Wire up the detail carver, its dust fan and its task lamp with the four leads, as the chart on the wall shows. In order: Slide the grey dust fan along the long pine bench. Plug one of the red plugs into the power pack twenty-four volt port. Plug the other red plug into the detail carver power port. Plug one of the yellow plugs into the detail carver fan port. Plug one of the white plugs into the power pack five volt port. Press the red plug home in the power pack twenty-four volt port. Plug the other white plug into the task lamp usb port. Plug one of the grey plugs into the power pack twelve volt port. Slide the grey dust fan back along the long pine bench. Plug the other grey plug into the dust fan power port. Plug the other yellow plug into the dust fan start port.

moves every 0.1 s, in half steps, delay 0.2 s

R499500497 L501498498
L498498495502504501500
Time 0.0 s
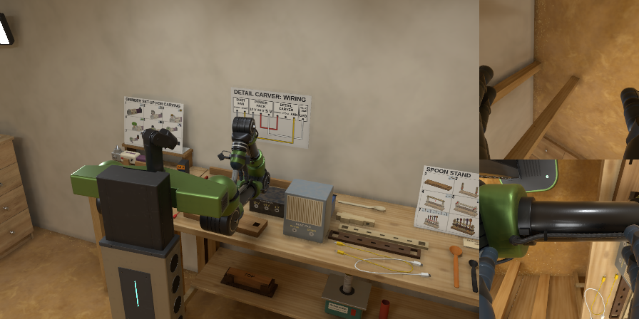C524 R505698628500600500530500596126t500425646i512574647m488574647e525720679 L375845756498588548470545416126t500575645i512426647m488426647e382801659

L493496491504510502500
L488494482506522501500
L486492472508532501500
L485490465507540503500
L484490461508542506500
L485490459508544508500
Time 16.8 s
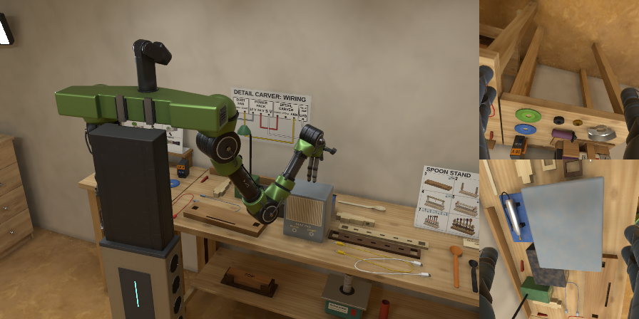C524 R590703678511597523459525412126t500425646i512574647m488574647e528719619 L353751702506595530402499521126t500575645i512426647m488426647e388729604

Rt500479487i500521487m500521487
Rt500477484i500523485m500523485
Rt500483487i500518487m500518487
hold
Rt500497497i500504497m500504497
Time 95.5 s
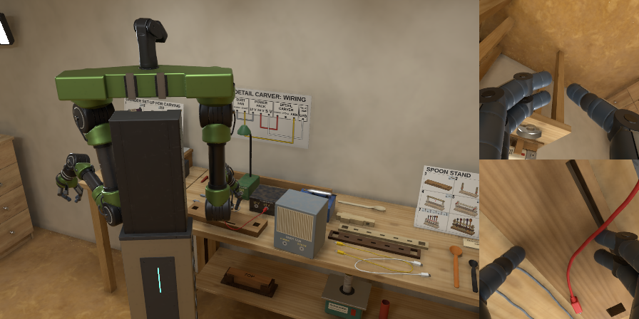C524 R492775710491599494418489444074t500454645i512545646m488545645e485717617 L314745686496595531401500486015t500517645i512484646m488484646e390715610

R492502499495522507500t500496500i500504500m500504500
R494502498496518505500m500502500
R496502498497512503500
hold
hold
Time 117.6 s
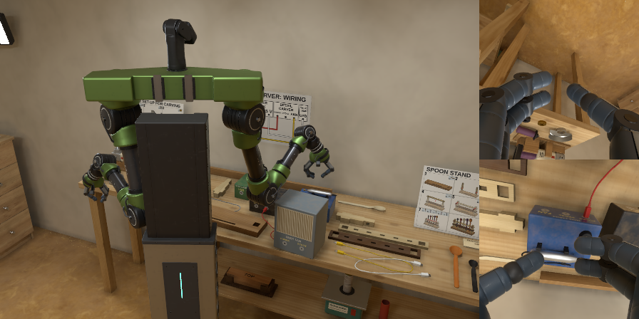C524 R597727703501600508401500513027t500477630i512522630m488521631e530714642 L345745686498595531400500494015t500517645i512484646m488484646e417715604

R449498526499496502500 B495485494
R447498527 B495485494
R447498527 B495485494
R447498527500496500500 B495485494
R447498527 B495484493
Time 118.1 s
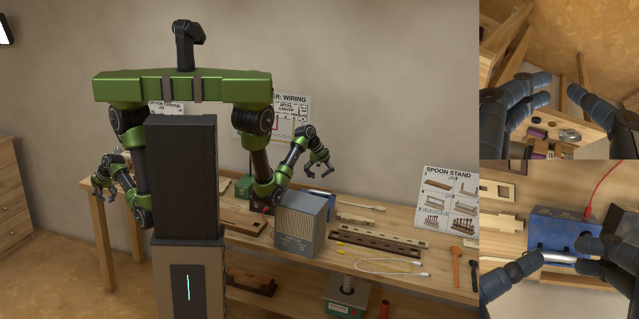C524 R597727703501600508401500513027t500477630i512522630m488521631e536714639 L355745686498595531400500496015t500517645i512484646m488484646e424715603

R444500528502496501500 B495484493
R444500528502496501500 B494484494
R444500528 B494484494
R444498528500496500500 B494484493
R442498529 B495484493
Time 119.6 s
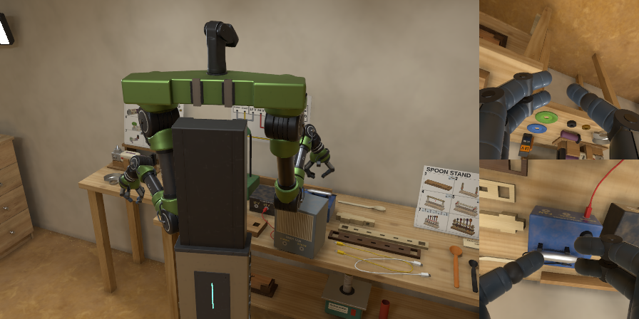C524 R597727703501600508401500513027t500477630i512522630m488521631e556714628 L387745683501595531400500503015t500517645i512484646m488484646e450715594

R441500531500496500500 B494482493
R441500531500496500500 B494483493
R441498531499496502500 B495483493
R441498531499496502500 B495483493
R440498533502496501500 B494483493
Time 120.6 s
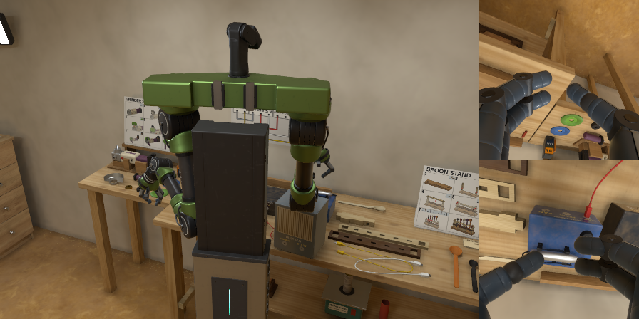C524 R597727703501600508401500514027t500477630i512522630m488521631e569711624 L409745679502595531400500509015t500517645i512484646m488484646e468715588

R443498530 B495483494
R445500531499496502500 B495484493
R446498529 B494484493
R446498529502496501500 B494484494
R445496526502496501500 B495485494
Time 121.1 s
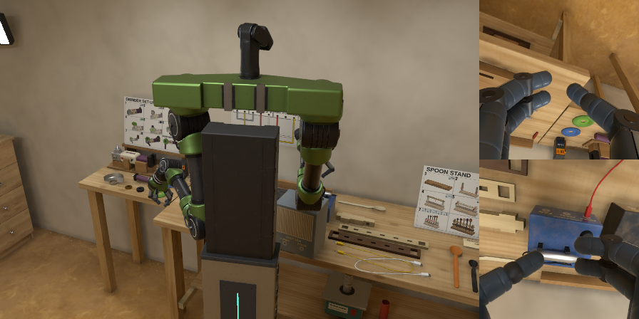C524 R597727703501600508401500513027t500477630i512522630m488521631e575709623 L420745678503595531401500511015t500517645i512484646m488484646e476715584

R448498525 B495485494
R447498527500496500500 B495485494
R449500528 B495485494
R449500526500496500500 B495486494
R451500527 B495486494
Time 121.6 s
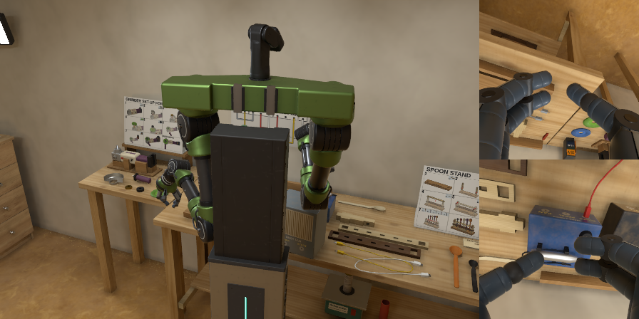C524 R597727703501600508401500513027t500477630i512522630m488521631e580707622 L429745675504595531401500513015t500517645i512484646m488484646e484715581

R452498525 B495486494
R453498523502498501500 B496486494
R455498524502496501500 B496487494
R457498523 B496487495
R457498523500496500500 B495487495
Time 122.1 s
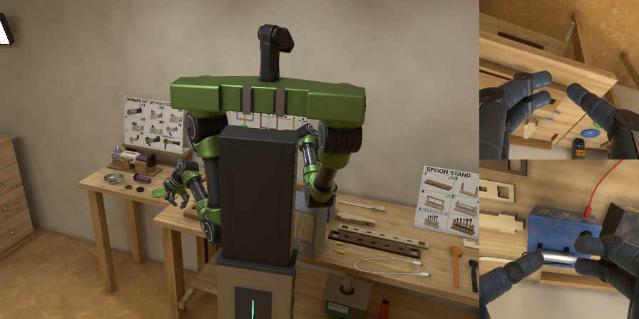C524 R597727703501600508401500514027t500477630i512522630m488521631e584705621 L438745673505595531401500515015t500517645i512484646m488484646e491715578

R458498521 B496487495
R459498519 B496488495
R461498520500498500500 B496489495
R461498520 B496489495
R461498520500496500500 B496489496
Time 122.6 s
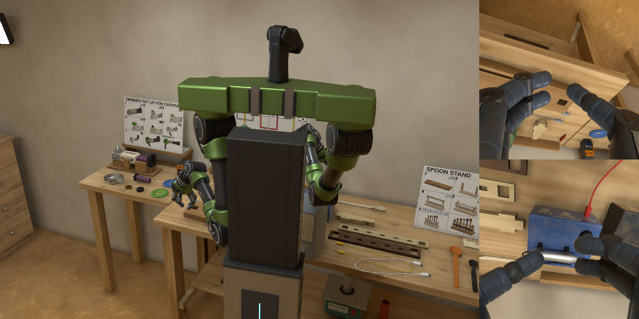C524 R597727703501600508401500514027t500477630i512522630m488521631e587702620 L446745671505595531402500517015t500517645i512484646m488484646e497715574

R463498519 B497490496
R466498518 B497490496
R467500516502498501500 B497490496
R469500515 B497491496
R472498514502498501500 B497492496
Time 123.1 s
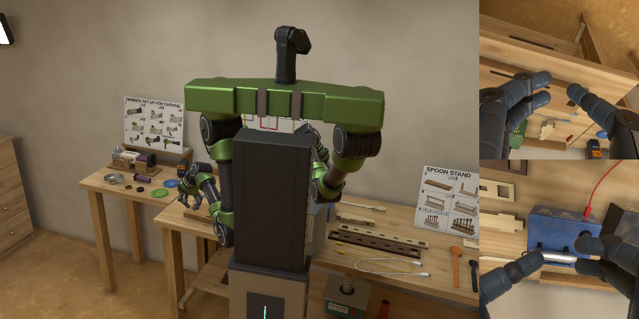C524 R596727704501600508401500513027t500477630i512522630m488521631e590699620 L453745669506595530402500519015t500517645i512484646m488484646e502715572

R472498514 B497492497
R472498514500498500500 B497492497
R476498511 B497492497
R478498510 B498493497
R479498508499498502500 B498494498
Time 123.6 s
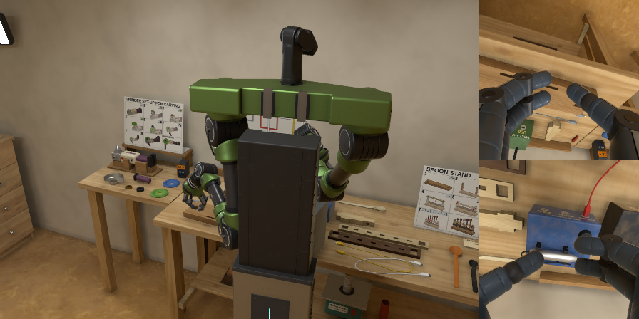C524 R596727704501600508401500513027t500477630i512522630m488521631e592696619 L458745667506595530402500520015t500517645i512484646m488484646e506715570

R480498511 B498494498
R481498509 B498494498
R483498508 B499495498
R484498506 B499496498
R487500505502498501500 B498496498
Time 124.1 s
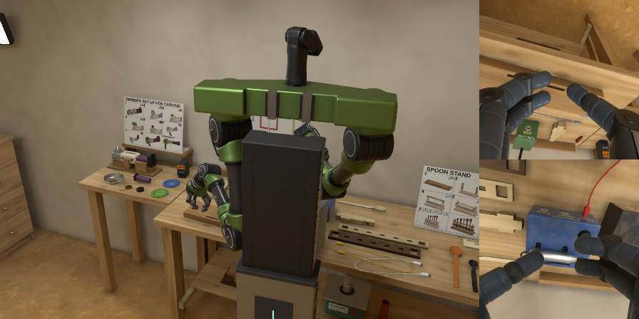C524 R596727704500600508401499513027t500477630i512522630m488521631e593694619 L462745666506595530402500521015t500517645i512484646m488484646e508715568

R488498503 B498497498
R490498502 B499497499
R490498502
B499498499
R495498502
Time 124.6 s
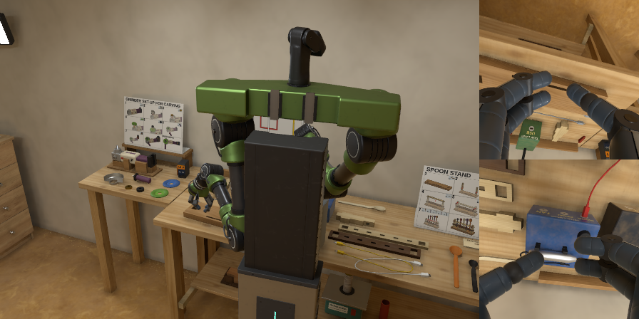C524 R596727704500600508401499513027t500477630i512522630m488521631e594693619 L464745665507595530402500522015t500517645i512484646m488484646e510715567

B500499500
hold
hold
R501500498
hold
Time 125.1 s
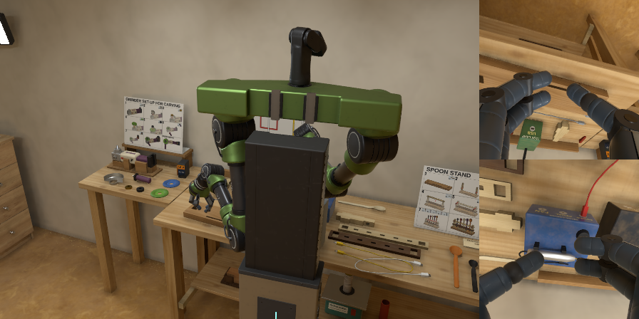C524 R595727704500600509401499513027t500477630i512522630m488521631e594693619 L465745665507595530402500522015t500517645i512484646m488484646e510715567

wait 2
R512500492503494499500
R526500485505486498500
R549502471505478498500
R569502460505472498500
R585508450499470497500
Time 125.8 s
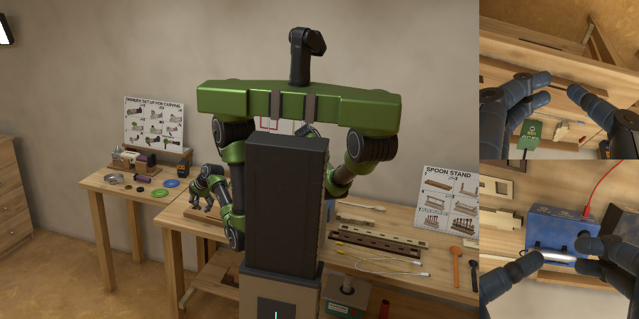C524 R598727703500599510400500507027t500477630i512522630m488521631e595696616 L465745665507595530402500522015t500517645i512484646m488484646e510715567

R591514446494472498500
R590520439490472498500
R585524434487472499500
R579530429486468498500
R569534427488464497500
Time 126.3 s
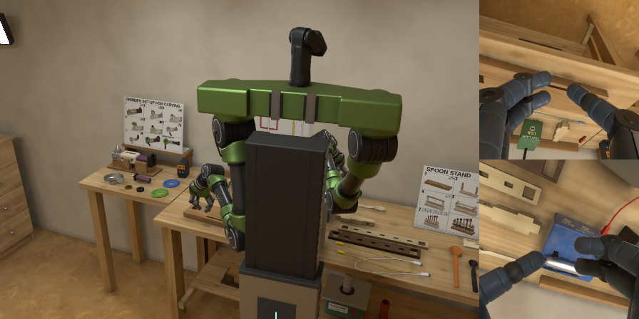C524 R615731692499600506401500487027t500477630i512522630m488521631e603705604 L465745665507595530402500522015t500517645i512484646m488484646e510715567

R558540423490460498500
R544542419494458498500
R532546416496456498500
R522550414498454499500
R514556412498454499500
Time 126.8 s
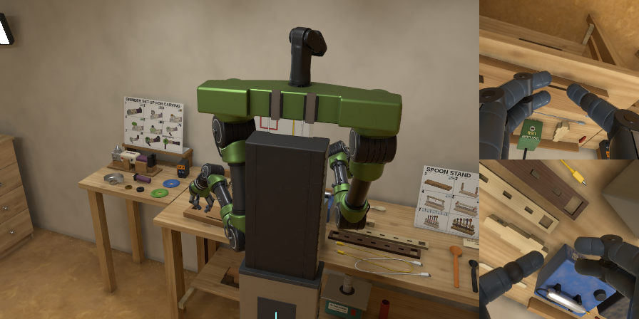C524 R626739677500600500408500461027t500477630i512522630m488521631e607713588 L465745665507595530402500522015t500517645i512484646m488484646e510715567

R508560412500454500500
R501564411500454500500
R497570411500456500500
R492576418502458501500
R489582425501460503500
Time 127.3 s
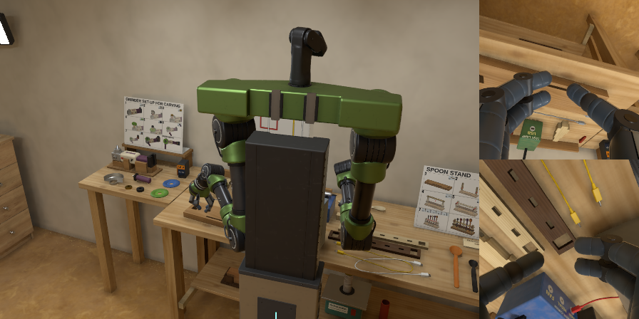C524 R628751659500600499425499433027t500477630i512522630m488521631e607718564 L465745665507595530402500522015t500517645i512484646m488484646e510715567

R482588436500464504500
R476590444501470507500
R471596451500476509500
R469596460500480509500
R470584469501484507500
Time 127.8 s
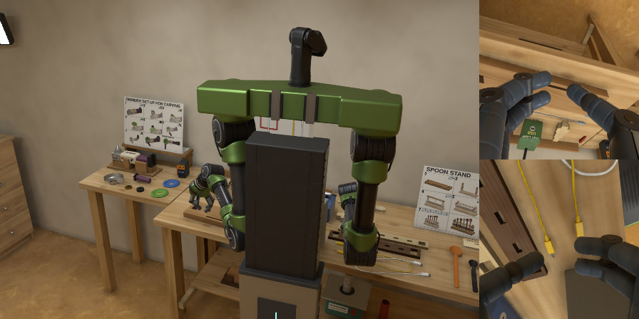C524 R624769647497600499444498417027t500477630i512522630m488521631e605718547 L465745665507595530402500522015t500517645i512484646m488484646e510715567

R472566479500486504500
R481540488
R490520493
hold
hold
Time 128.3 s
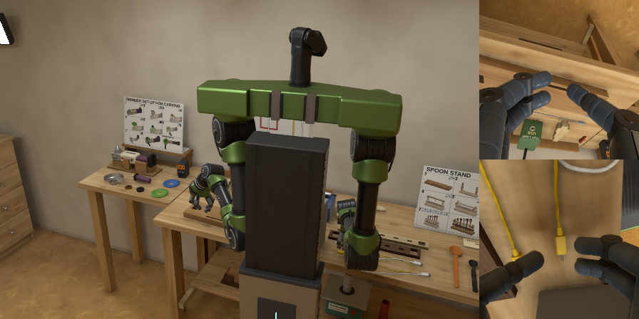C524 R619781643494600498451496413027t500477630i512522630m488521631e605717543 L465745665507595530402500522015t500517645i512484646m488484646e510715567

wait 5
R503500499
hold
hold
hold
R498502499501500503500
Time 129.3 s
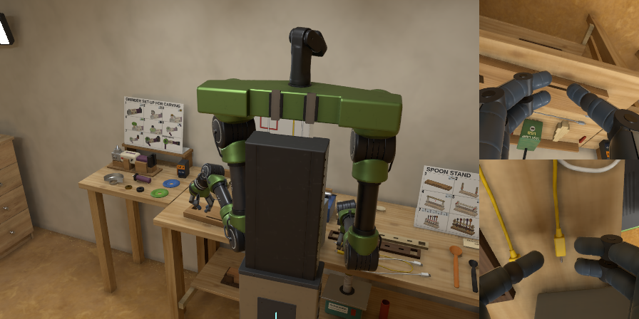C524 R619782643494600498451496413027t500477630i512522630m488521631e605717542 L465745665507595530402500522015t500517645i512484646m488484646e510715567

R496508500t500501499
R494516499502502505500t500501500i500499500
R493522501501502507500i500500501
R493526501502502510500i500499500m500499500
R496528500502502510500i500499500
R496530498
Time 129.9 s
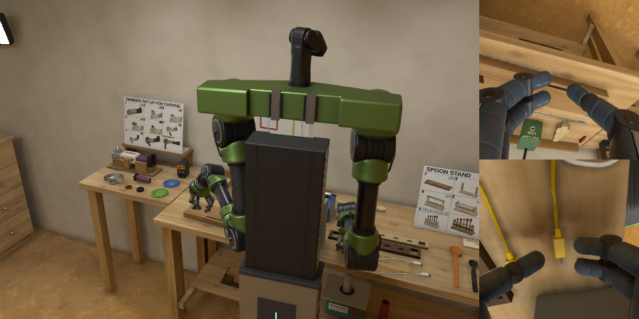C524 R618785643491600499451495413026t500478630i512522631m488521630e605717543 L465745665507595530402500522015t500517645i512484646m488484646e510715567

R499530497502500505500
R499526497
R499520497501500503500
hold
hold
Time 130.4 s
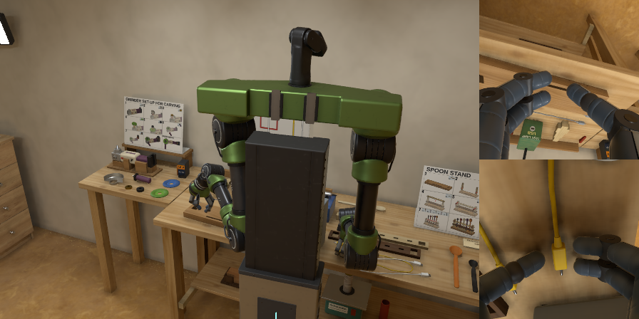C524 R618791643487599500451494413026t500478630i512521631m488521630e605718543 L465745665507595530402500522015t500517645i512484646m488484646e510715567

hold
Rt500504500i500496500m500496500
Ri500495500m500495500
Rt500504500i500495500m500495500
Rt500504501i500495500m500495500
Rt500504501i500495500m500495500
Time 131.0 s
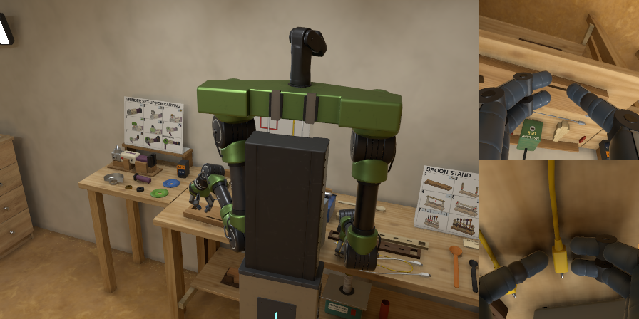C524 R618791643486599501451494413017t500483629i512517631m488516630e605718544 L465745665507595530402500522015t500517645i512484646m488484646e510715567

Rt500504501i500495500m500495500
Ri500495500m500495500
Rt500502499i500499499m500499499
Rt500506496i500496497m500496497
Rt500510493i500493495m500493495
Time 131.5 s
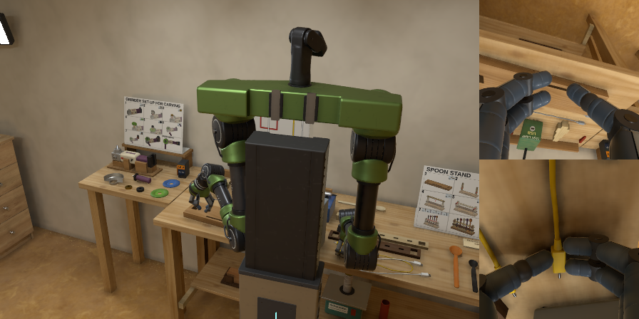C524 R618791643487599501451494413009t500486630i512512631m488512631e605718544 L465745665507595530402500522015t500517645i512484646m488484646e510715567

Rt500511493i500492495m500492495
Rt500508496i500493497m500493497
Rt500506497i500494497m500494497
hold
Rt500506497
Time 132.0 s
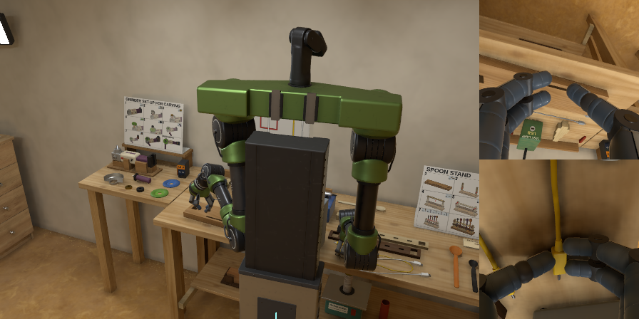C524 R618791643486599500451494413007t500488628i512512630m488512630e605718543 L465745665507595530402500522015t500517645i512484646m488484646e510715567

R500494500
R500490500
R500482500
R498478499
R498474499
R499470497
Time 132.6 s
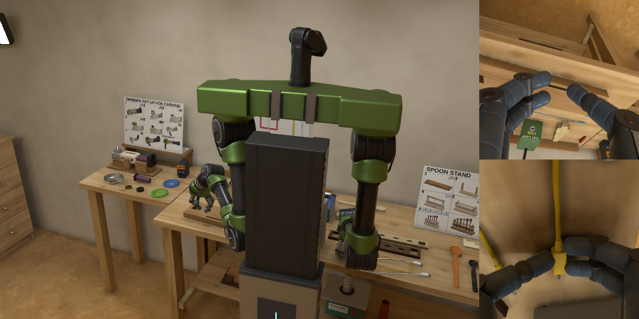C524 R618790643486599500451494413007t500488628i512512630m488512630e605718543 L465745665507595530402500522015t500517645i512484646m488484646e510715567

R501468498
R502470496
R502478496
R501488498
hold
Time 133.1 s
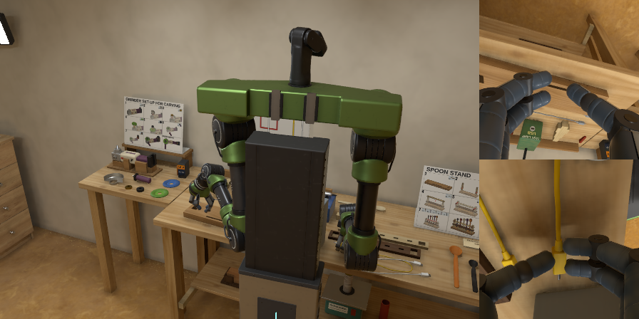C524 R618784643486599500451494413007t500488628i512512630m488512630e605717542 L465745665507595530402500522015t500517645i512484646m488484646e510715567

hold
R505486504498504499500
R510474513496508498500
R517460525494514498500
R522456536492518499500
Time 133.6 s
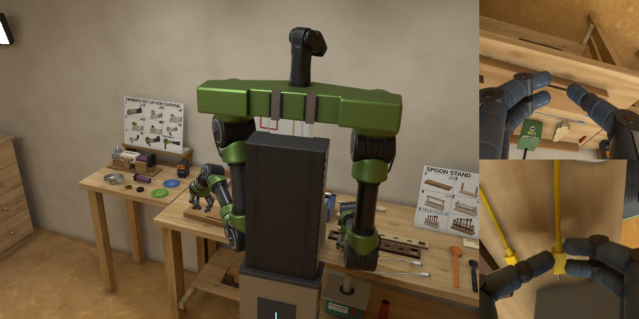C524 R618782644487599500449493414007t500488628i512512630m488512630e605718543 L465745665507595530402500522015t500517645i512484646m488484646e510715567

R519462541491526500500
R516472548491532505500
R511482550492534508500
R508486552492536508500
R506488553492536508500
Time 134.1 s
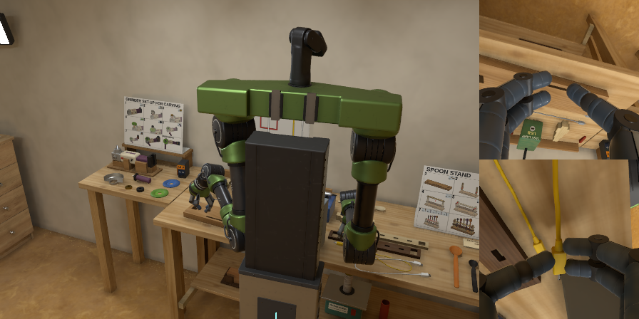C524 R622775651485599497437488423007t500488628i512512630m488512630e606718552 L465745665507595530402500522015t500517645i512484646m488484646e510715567

R504490552492538508500t500505498
R501492553492538509500
R498492554492536509500
R497494553493536510500
R497496553494536508500
